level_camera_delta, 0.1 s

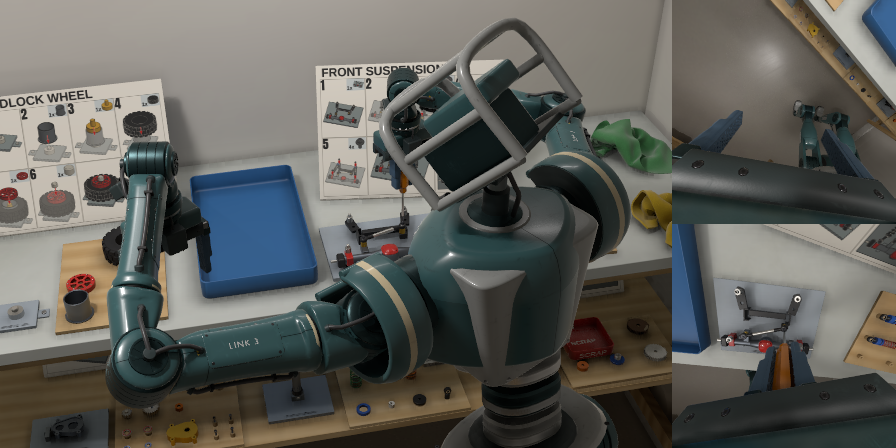R 98 1051 1624, 0 100 0, 87 0 50, 20. L -283 905 1139, 0 100 0, 79 0 62, 110. Base. Camera 1213, -2 58 81, 100 3 0

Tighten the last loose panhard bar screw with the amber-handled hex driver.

R499500500500445500495 L500500500 B500500500
